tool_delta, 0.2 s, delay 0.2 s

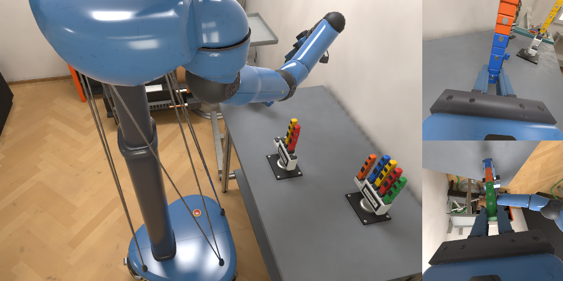R 328 631 1089, -40 81 43, -74 -1 -67, 23. L 287 902 1135, 66 21 -73, -74 0 -67, 22. Base. Camera 1770, 1 72 70, 100 -1 0

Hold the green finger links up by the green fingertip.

R500500500500500500477 L500500500500500500520 B500500500
